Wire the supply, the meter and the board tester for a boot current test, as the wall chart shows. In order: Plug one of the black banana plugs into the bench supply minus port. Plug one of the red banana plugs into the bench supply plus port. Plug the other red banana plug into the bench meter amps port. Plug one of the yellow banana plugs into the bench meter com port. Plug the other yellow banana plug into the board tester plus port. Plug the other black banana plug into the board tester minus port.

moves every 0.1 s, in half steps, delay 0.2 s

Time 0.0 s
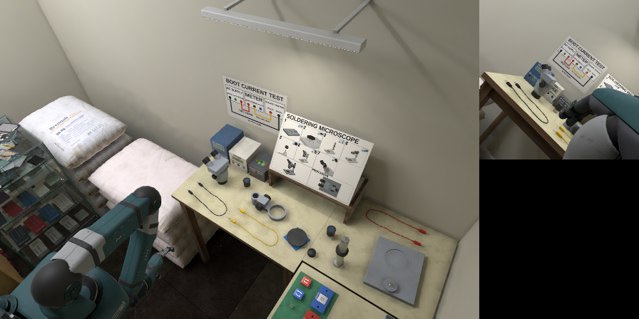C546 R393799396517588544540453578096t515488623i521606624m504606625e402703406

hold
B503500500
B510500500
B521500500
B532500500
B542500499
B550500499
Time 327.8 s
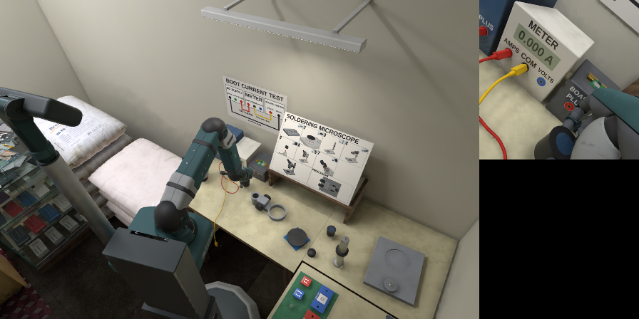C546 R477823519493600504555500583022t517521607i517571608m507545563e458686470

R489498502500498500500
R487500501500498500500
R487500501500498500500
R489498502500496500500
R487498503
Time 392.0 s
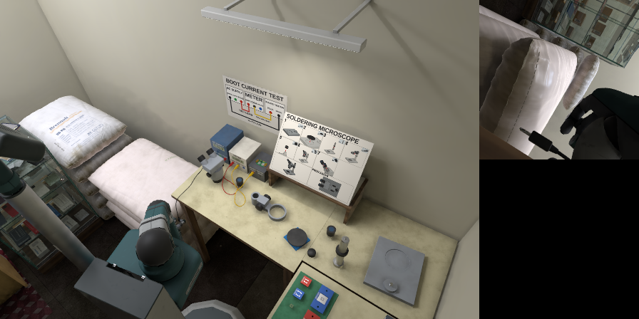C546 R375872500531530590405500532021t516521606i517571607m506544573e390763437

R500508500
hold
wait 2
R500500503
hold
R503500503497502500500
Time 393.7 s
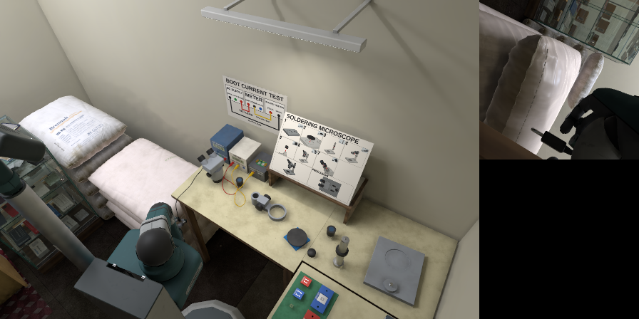C546 R376875502532533589406500534021t516522606i517572608m506543574e391766435

hold
Rt501504501i500495500
hold
Rt501504500i501495500
Ri501495500
Rt500502500i500495500
Rt500502500i500495500
Rt500503500i500495500
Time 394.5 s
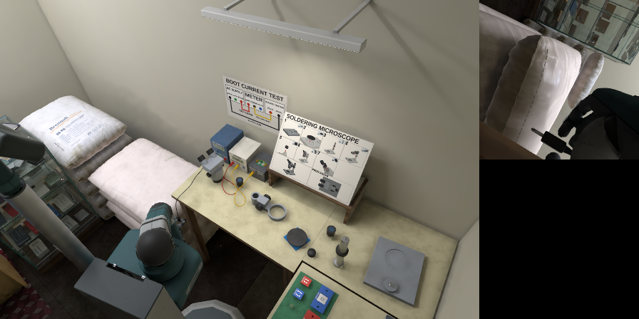C546 R376875502532533589406500534013t517526606i518565608m506543574e391766435

Rt501503500i501495500
Rt501504500i501495500
Rt500504500i501494500
Rt500504500i501494500
Rt500500499i500499499
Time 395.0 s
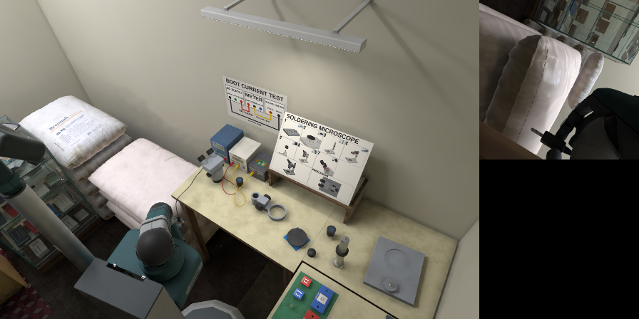C546 R376875502532533589406500534004t518531607i519558608m506543574e391766435

Rt500501498i500498497m500500498
Rt500502498i500497497m500500497
Rt500504499i500496498m500500497
Rm500500497
Ri501496498m500500497
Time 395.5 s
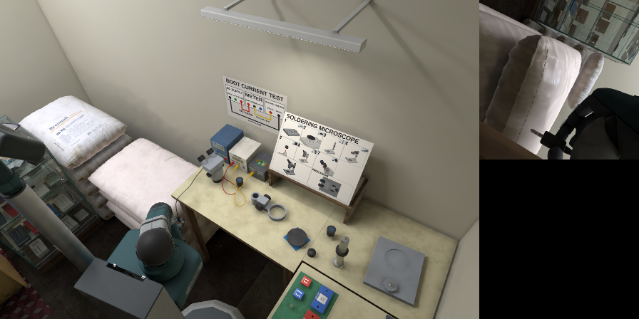C546 R376875502532533589406500534002t518533606i519556608m506544572e391766435

Rm500500497
Rm500500497
hold
Rm500500497
Rt501504498i501493496m500501498
Rt501506497i502491495m500501498
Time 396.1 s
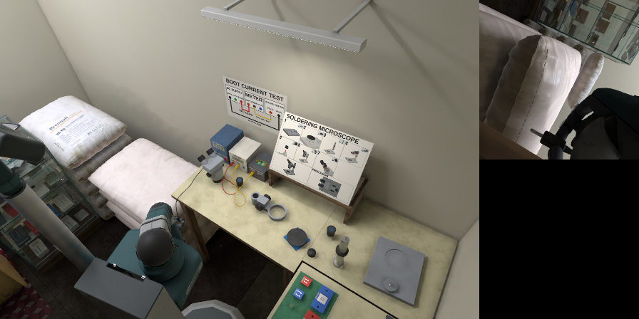C546 R376875502532533589406500534001t518534606i519557608m506544567e391766435

Rm500501498
Rt501507497i502490495
hold
Ri500490494
hold
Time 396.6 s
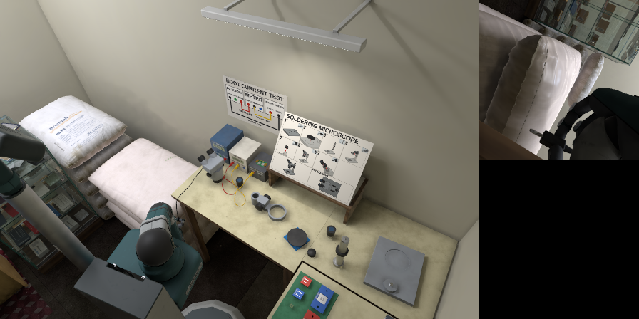C546 R376875502532533589406500534001t518534606i521556608m506545564e391766435

hold
hold
hold
Rt501513493i501485490
Rt502518490i502481486
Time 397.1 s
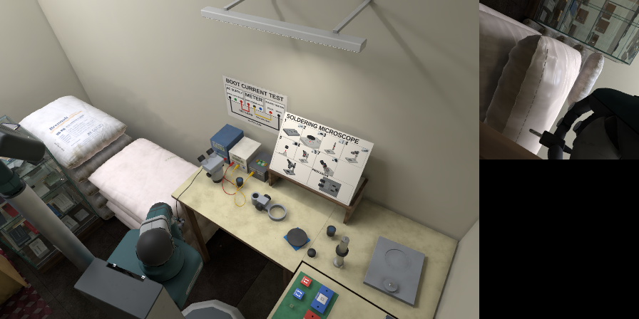C546 R376875502532533589406500534001t518534606i521556609m506545563e391766435

hold
Rt503519489i504480486
Ri504481486
hold
hold
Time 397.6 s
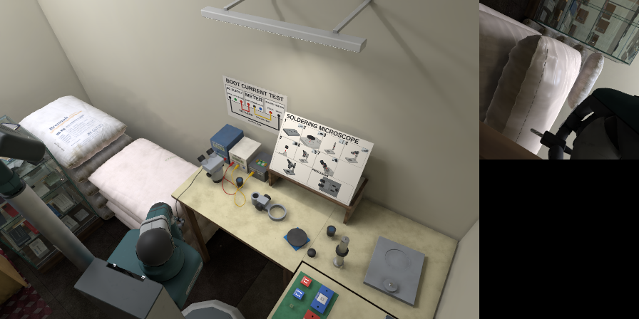C546 R376875502532533589406500534000t518534606i519555608m506545563e391766435

hold
R500490500
R500480497497500500500
R500466497
R500454497498500501500
R499440496500500503500
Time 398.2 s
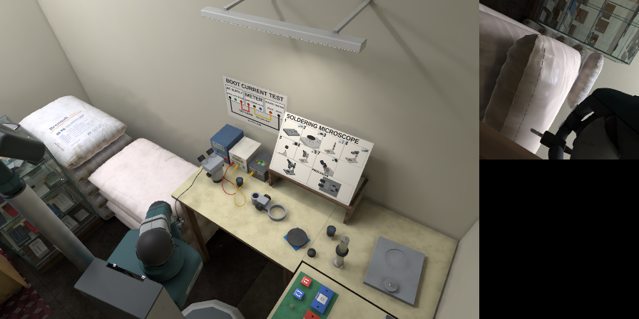C546 R376873502532534588406501534000t518535606i519555608m506545563e391763437

R499432493498502504500
R501428492495502504500
R502428490494502505500
R502430490492504509500
R502430487492506512500
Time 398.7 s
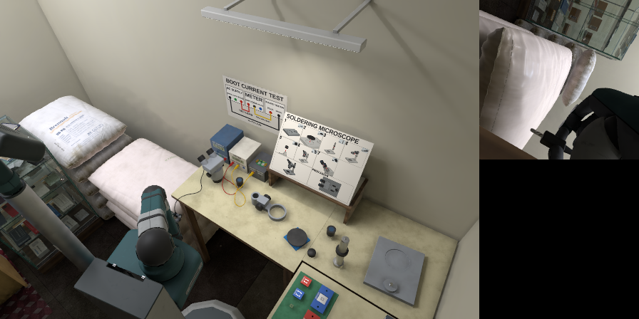C546 R376857500531537587406499534000t518535606i519555608m506545563e387746445

R505430485490508516500
R508430482487510519500
R510434484484512522500
R511440485486512523500
R514446485487514525500
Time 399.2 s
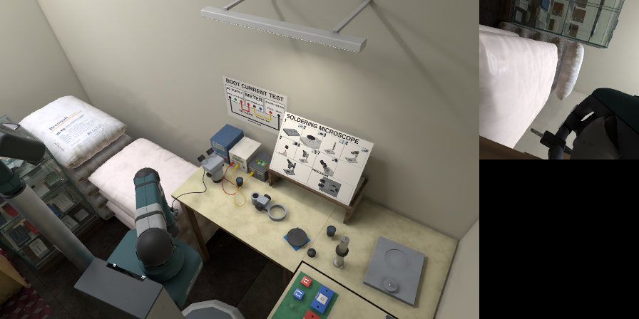C546 R376839496530549582409491539000t518534606i519555608m506545563e386725450

R514450485487514525500
R517458486489514523500
R519464489490516525500
R522470489490516525500
R522472489491516524500
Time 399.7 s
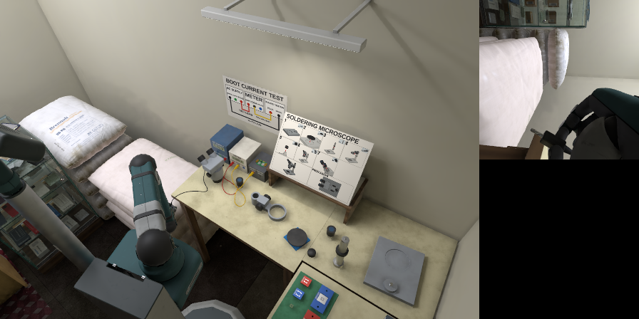C546 R379826491527565571418477552000t518534606i519555608m506545563e387708451

R524474487493516525500
R523476490493518525500
R525478489494518524500
R528478489494518524500
R528480489494518524500
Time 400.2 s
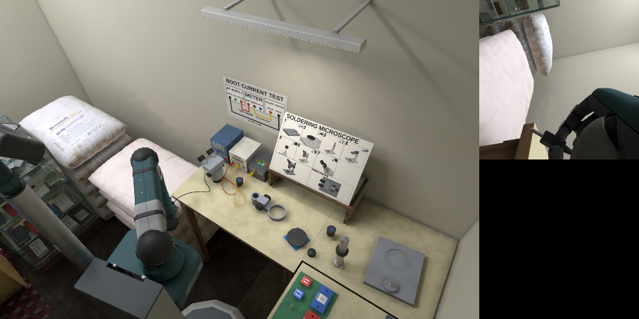C546 R384819487521576562433465566000t518534606i519555608m506545563e392700451

R526482490494518524500
R528484489494518524500
R529484491494518524500
R530486489496518522500
R530488489496518522500
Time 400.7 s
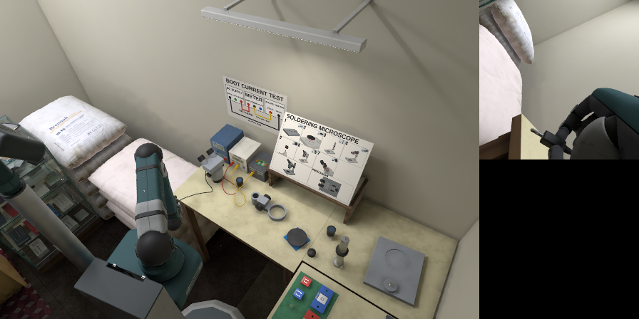C546 R390815485514582555452457576000t518534606i519555608m506545563e397695451

R530488489497520524500
R530488489497520524500
R529490488497520524500
R528490489497518524500
R529490491498520523500
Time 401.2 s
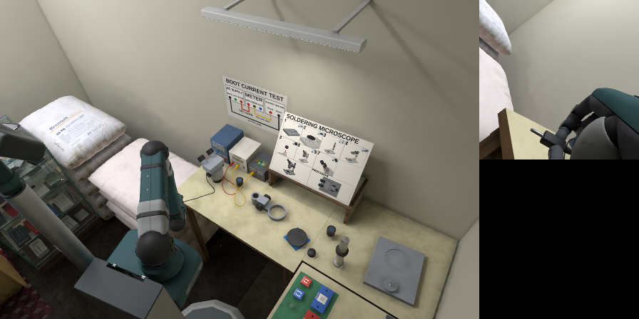C546 R398811481503587550478452585000t518534606i519555608m506545563e404693452

R529492491500520524500
R529492491500520524500
R529494491500520524500
R530494492501520523500
R530496492501520523500
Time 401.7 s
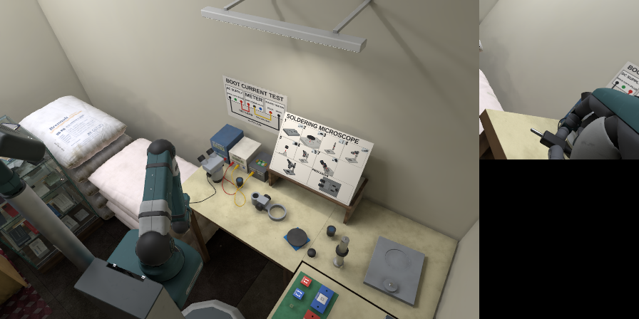C546 R405809478492587549504451587000t518534606i519555608m506545563e410692452

R532494491503520524500
R532494491504520523500
R533496492504520523500
R533496492504520523500
R533496492504520523500
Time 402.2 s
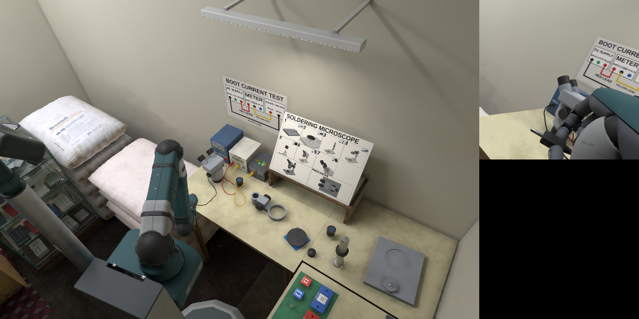C546 R412807476483583553530453583000t518534606i519555608m506545563e417694453

R532494494504518523500
R533496492504518523500
R533498492506520522500
R536500493507520523500
R537500494507520523500
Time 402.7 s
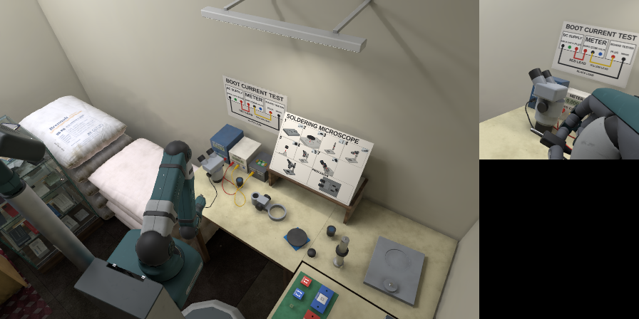C546 R420806475475577560553459574000t518534606i519555608m506545563e424696452

R537500494506520522500
R537502494506520522500
R537502494506520522500
R540502494506520522500
R541502496504520523500
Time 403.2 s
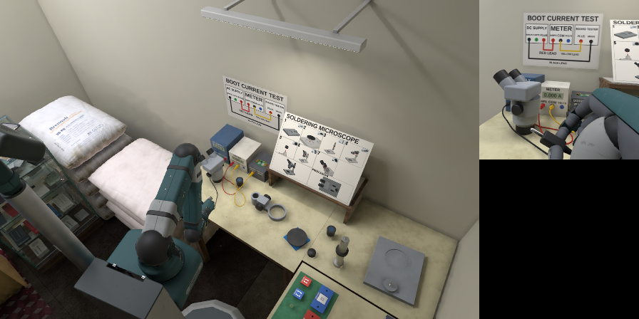C546 R429805473472567568573469561000t518534606i519555608m506545563e432699452

R543502497504520523500t504519489i504481486m500500499
R544500499504522523500
R544500499504522523500
R546500497504522523500
R546500497504522520500
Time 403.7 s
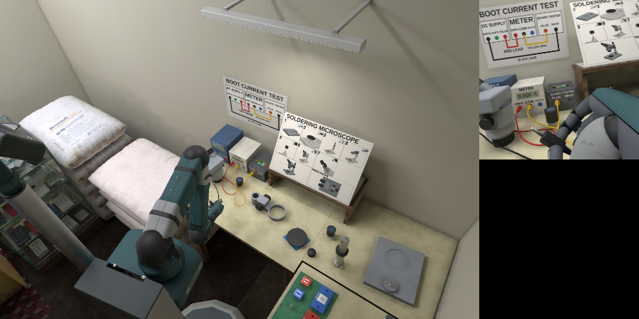C546 R439805473472558576588483545001t518534606i519555608m506545563e441700450

R547500499504520520500
R548500500503520521500
R543498500503520519500
R535498501503516516500
R527500500502512511500
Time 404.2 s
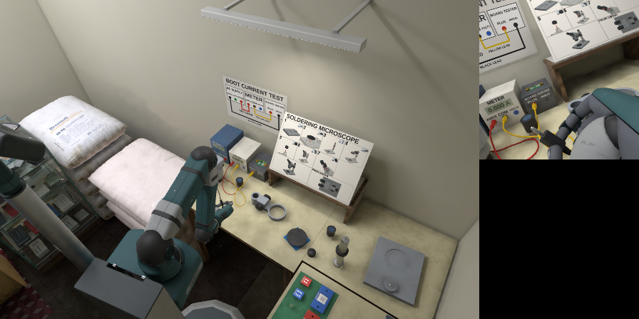C546 R451805473476549584596501528001t518534606i519555608m506545562e448698446

R520502499501508507500
R511502498501506504500
hold
hold
hold
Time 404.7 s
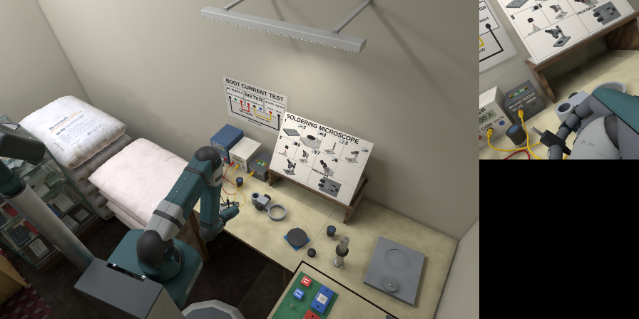C546 R457805473479545587598510518001t519534606i519555608m506545562e452697444

hold
R501500507497500503500
R501502513494500508500
R501502520491502511500
R503502524489502515500
R506502532485504519500
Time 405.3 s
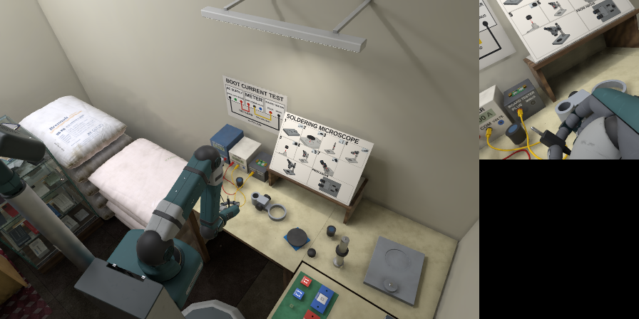C546 R457805475478546586597513518001t519534606i519555608m506545562e451695444

R509502535482506521500
R513502536480508523500
R517500535480508523500
R520500533480510520500
R522500528480510520500
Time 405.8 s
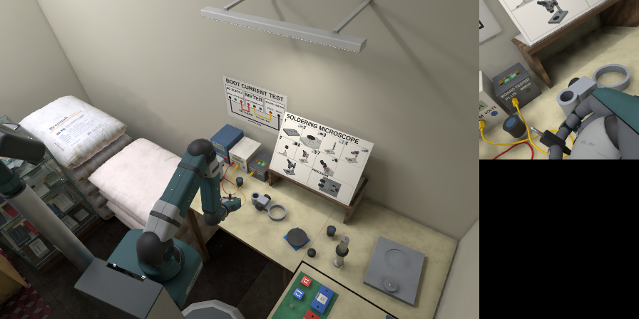C546 R459807483473552581594532511001t519534606i519555608m506545562e448685442

R522500526480512520500
R522500526479512521500
R522500526479512518500
R525500526479512518500
R525500529479512518500
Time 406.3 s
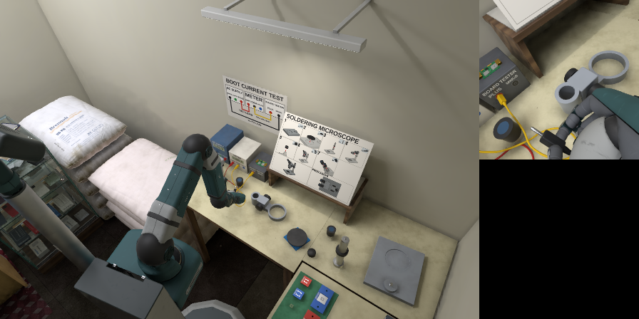C546 R464807490469560574586550495000t519534606i519555608m506545562e447676438

R525502531479514518500
R527504534479514518500
R532506536479514516500
R534506539479514516500
R537508539481516514500
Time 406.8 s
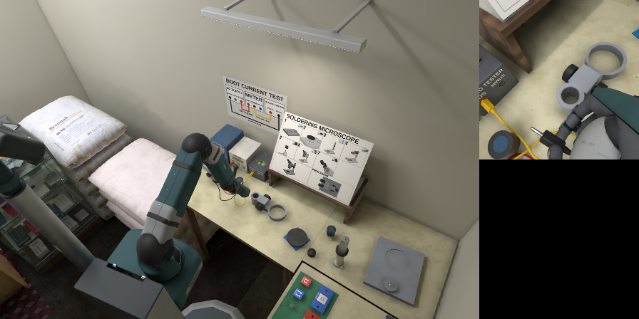C546 R470808498467568566575561475000t519534606i519554608m506545562e447675437

R536510541484514512500
R531516539487512509500
R530522537492510507500
R529528536495508504500
R522530531497506503500
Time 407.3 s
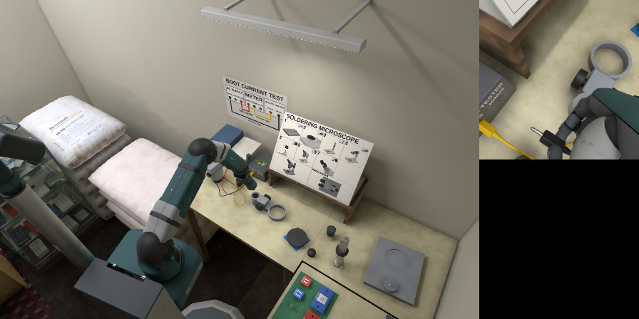C546 R478811509466574559563564456000t519534606i519554608m506545562e450684440

R515528524498504501500
R509522516
R506514510500502500500
R504508505
hold
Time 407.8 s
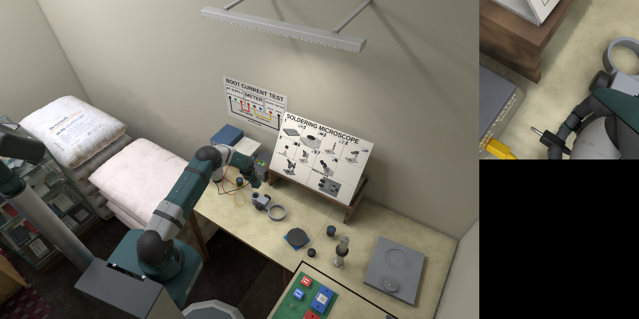C546 R484818516467574558559564451000t519534606i519554608m506545562e453697444

R500500500
hold
hold
hold
R501502502
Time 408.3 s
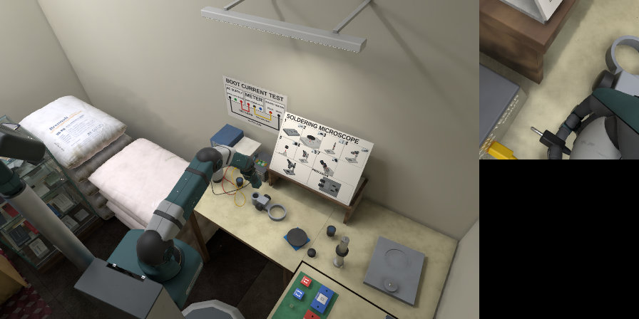C546 R484819517467574558558564451000t519534606i519554608m506545562e453698444

R504504502
R505506503
R510508505500498500500
R511510506
R511512506
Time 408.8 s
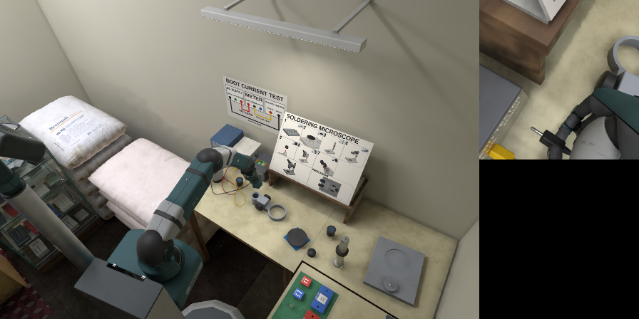C546 R485820517467574558558564451000t519534606i519554608m506545562e453699444

R509514508
R509514508500498500500
R509512511
R509512511
R506510510
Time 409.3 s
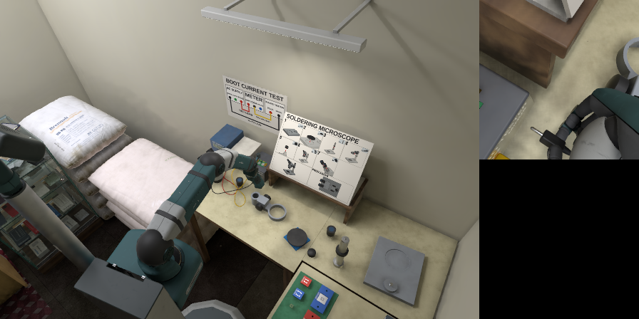C546 R487823519466575557560564451000t519534606i519554608m506545562e454705444

R507508508
R504506507
R502504506
hold
hold
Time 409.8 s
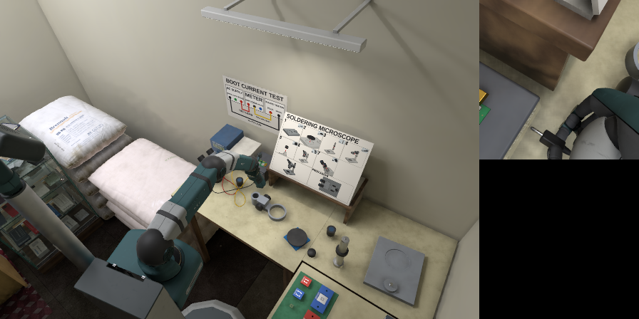C546 R489826522466575557560564451000t519534606i519554608m506545562e454710445

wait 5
R502502499
hold
hold
R502500499
hold
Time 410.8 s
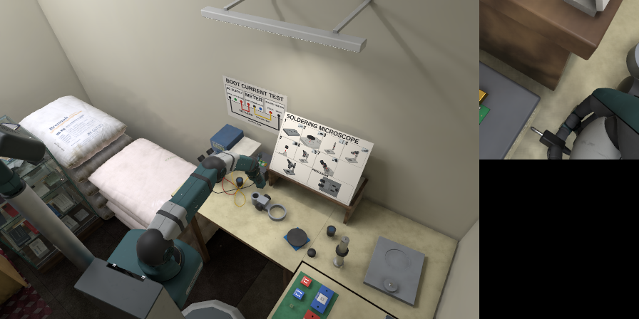C546 R489826522467575557560564451000t519534606i519554608m506545562e454711445

hold
R501500502
R503500503
R504500505500500500500
R504500505
R503500503
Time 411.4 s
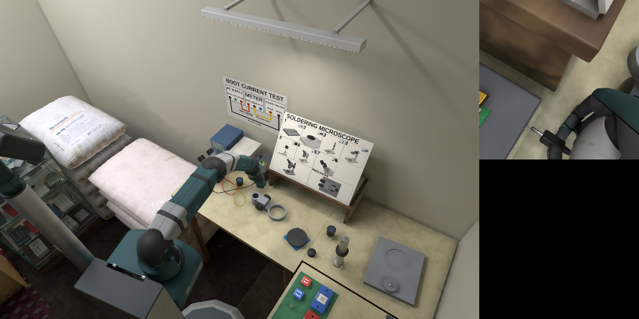C546 R490826522467575557560564451000t519534606i519554608m506545562e455711445

R504498505
R504500505
R504500505
R503500503
R503500503
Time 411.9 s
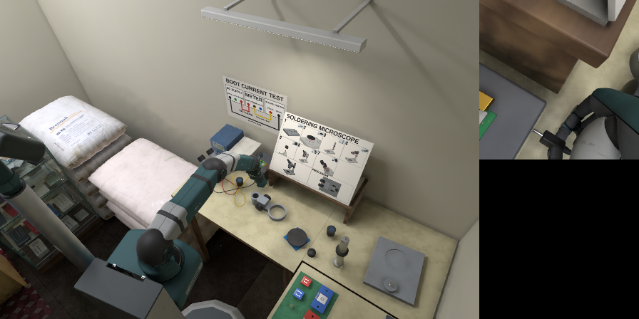C546 R490826523467575557560564452000t518534606i519554608m506545562e455713445

R504500505
R504498505
R504498505
hold
hold
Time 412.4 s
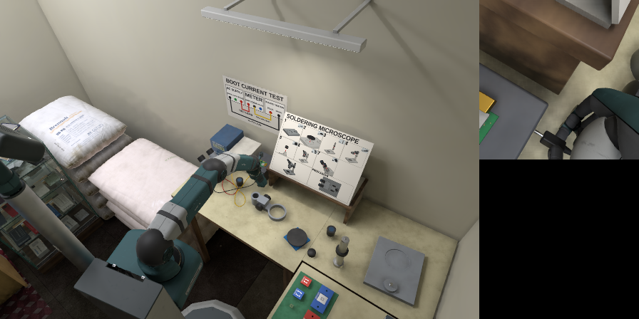C546 R491826523467575557560564452000t518534606i519554608m506545562e455714445

hold
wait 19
R504498505
R502498506
R504498507
hold
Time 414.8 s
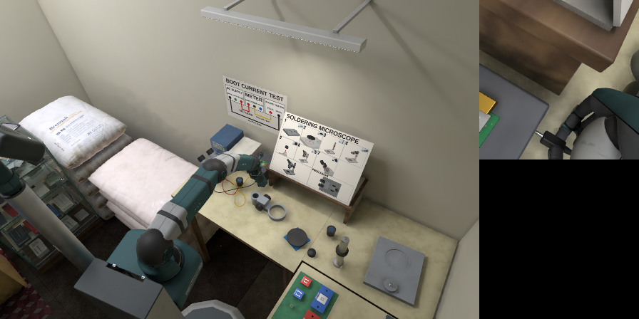C546 R491826524467575557560564451000t518534606i519554608m506545562e455714445

R504498507
R504500507
R505500509
hold
R504498510
